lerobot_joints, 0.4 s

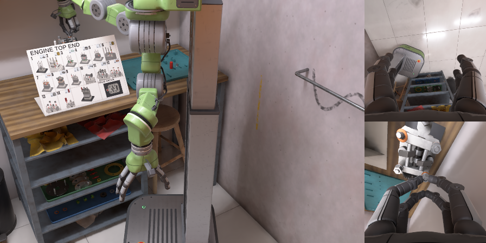R joints 39 46 40 21 39 -133 44, 519 -608 1031, -10 -14 -99, 80 -60 0, 6, tips 18 -10 145, 18 12 146, -18 4 145, -18 -5 145. L joints 87 -63 94 75 129 136 -117, 96 468 924, 0 0 -100, 93 37 0, 126, tips 18 74 147, 18 -74 147, -18 -74 147, -18 74 147. Torso joints 737. Base. Camera 22 1412 1782, -4 -84 -54, -100 3 2
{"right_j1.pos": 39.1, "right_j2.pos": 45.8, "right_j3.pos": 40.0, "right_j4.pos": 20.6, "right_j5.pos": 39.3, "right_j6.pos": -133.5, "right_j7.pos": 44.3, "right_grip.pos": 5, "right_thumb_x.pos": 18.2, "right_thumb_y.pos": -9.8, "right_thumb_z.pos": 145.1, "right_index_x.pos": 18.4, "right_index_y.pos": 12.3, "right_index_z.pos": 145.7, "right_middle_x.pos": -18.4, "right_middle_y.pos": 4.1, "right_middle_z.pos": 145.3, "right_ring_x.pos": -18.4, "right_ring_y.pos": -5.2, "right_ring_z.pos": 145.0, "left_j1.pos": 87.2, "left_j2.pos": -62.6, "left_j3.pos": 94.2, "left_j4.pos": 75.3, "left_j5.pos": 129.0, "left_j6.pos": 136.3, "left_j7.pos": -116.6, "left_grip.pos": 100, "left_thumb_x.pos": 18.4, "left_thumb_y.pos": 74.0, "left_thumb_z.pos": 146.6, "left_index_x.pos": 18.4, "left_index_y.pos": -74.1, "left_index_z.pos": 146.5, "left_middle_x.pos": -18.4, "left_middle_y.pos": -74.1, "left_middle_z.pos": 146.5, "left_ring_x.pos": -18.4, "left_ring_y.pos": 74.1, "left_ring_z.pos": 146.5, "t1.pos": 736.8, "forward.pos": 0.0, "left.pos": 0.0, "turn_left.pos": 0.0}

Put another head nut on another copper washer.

{"right_j1.pos": 39.9, "right_j2.pos": 55.4, "right_j3.pos": 32.5, "right_j4.pos": 13.4, "right_j5.pos": 46.4, "right_j6.pos": -139.0, "right_j7.pos": 100.7, "right_grip.pos": 0, "right_thumb_x.pos": 18.6, "right_thumb_y.pos": 16.2, "right_thumb_z.pos": 129.0, "right_index_x.pos": 18.4, "right_index_y.pos": -26.7, "right_index_z.pos": 119.7, "right_middle_x.pos": -18.4, "right_middle_y.pos": -32.5, "right_middle_z.pos": 117.6, "right_ring_x.pos": -18.4, "right_ring_y.pos": 31.2, "right_ring_z.pos": 118.3, "left_j1.pos": 87.3, "left_j2.pos": -62.7, "left_j3.pos": 94.3, "left_j4.pos": 75.3, "left_j5.pos": 129.0, "left_j6.pos": 136.3, "left_j7.pos": -116.7, "left_grip.pos": 100, "left_thumb_x.pos": 18.4, "left_thumb_y.pos": 74.0, "left_thumb_z.pos": 146.6, "left_index_x.pos": 18.4, "left_index_y.pos": -74.1, "left_index_z.pos": 146.5, "left_middle_x.pos": -18.4, "left_middle_y.pos": -74.1, "left_middle_z.pos": 146.5, "left_ring_x.pos": -18.4, "left_ring_y.pos": 74.1, "left_ring_z.pos": 146.5, "t1.pos": 736.6, "forward.pos": 0.2, "left.pos": 0.2, "turn_left.pos": 0.0}
